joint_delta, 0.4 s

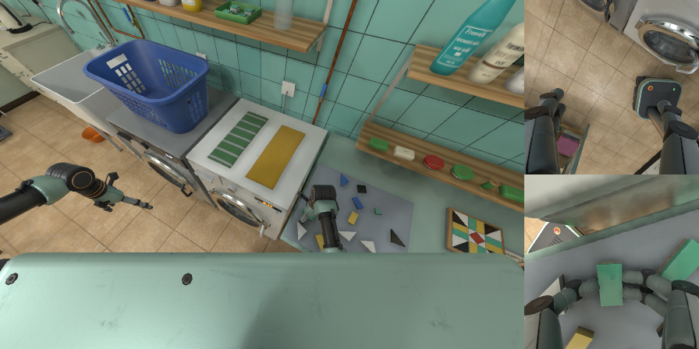R joints -10 -5 97 -5 -87 42, 361 -209 7, 0 0 -100, 73 -68 0, 25, tips 0 -23 129, 12 20 130, -12 20 130. L joints -29 80 103 73 -64 104, 346 512 157, 0 0 -100, 0 -100 0, 126, tips 0 75 145, 12 -74 147, -12 -74 147. Torso joints 856. Base. Camera 119 2 801, 50 0 -87, 0 -100 0

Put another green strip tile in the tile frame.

R499499515499486498485t500503499i500497500m500497499 L499501500501501500500 B500500500
